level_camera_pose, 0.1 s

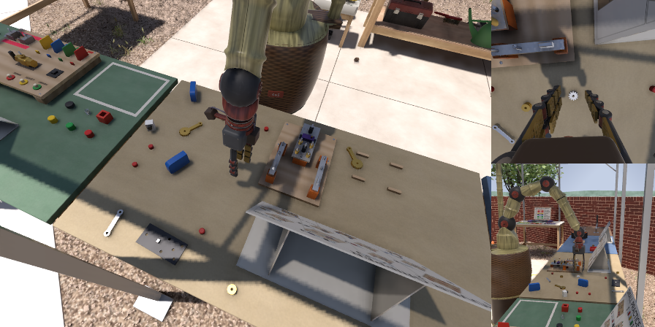R 2 596 393, 0 100 -1, -42 -1 -91, 49. Base. Camera 1501, 3 83 55, 100 -4 0
R500649348500600499458499409049 B500500500

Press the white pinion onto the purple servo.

R501649348
